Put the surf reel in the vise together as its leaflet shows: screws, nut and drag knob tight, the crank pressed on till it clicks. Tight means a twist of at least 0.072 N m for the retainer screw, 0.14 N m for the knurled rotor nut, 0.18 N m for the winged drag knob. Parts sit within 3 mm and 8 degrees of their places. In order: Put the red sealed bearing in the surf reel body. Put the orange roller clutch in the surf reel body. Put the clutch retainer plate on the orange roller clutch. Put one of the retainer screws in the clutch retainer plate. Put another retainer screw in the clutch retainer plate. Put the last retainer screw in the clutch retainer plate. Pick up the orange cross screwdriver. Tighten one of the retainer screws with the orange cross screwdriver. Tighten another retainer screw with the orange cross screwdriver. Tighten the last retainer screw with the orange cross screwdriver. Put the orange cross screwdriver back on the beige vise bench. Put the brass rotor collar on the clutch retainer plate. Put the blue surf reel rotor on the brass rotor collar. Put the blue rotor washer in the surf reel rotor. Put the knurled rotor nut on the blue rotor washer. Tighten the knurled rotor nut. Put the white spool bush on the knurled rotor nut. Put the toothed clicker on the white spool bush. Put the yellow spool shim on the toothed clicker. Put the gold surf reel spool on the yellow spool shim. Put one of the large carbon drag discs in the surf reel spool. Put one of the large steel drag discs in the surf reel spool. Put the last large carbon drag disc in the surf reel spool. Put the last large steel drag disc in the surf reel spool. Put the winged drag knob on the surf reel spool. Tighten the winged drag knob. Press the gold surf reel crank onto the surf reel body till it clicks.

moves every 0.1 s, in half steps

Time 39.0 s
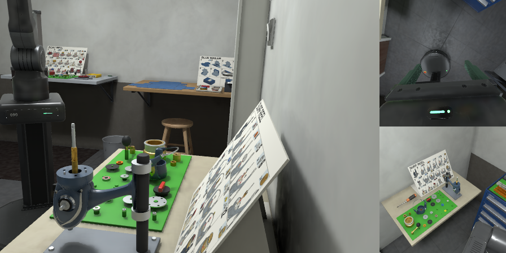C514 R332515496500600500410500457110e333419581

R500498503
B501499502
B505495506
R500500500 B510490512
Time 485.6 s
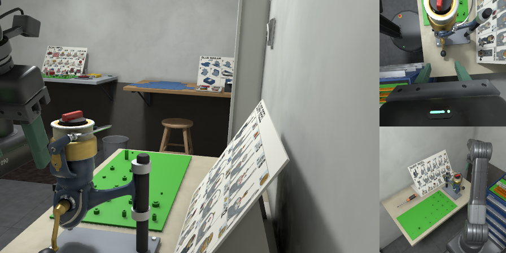C514 R445542353505594535599500485060e405446408

done
